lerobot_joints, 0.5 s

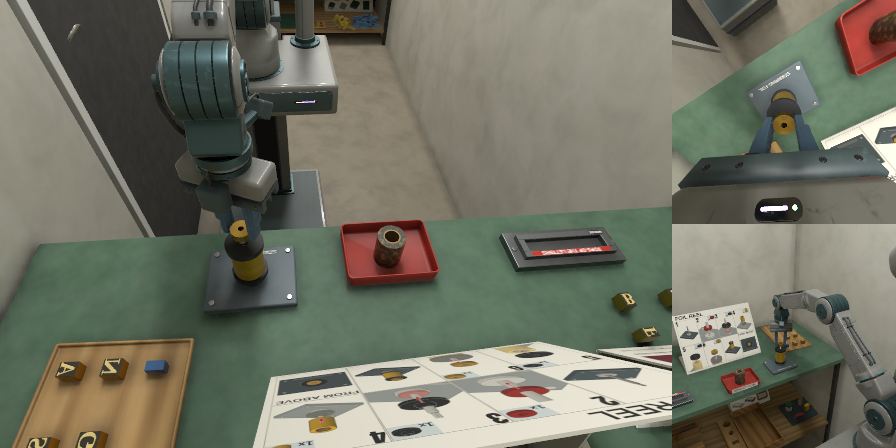R joints 0 46 -1 65 1 70 -155, 699 1 145, 0 0 -100, 43 90 0, 30. Torso joints 515. Camera 1046 75 562, -63 12 -77, 13 99 4
{"j1.pos": -0.5, "j2.pos": 45.6, "j3.pos": -0.7, "j4.pos": 64.5, "j5.pos": 0.5, "j6.pos": 70.0, "j7.pos": -155.0, "grip.pos": 28, "t1.pos": 514.7}

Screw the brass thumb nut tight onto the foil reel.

{"j1.pos": -1.4, "j2.pos": 46.0, "j3.pos": -2.3, "j4.pos": 65.2, "j5.pos": 1.8, "j6.pos": 69.0, "j7.pos": -155.7, "grip.pos": 18, "t1.pos": 514.7}
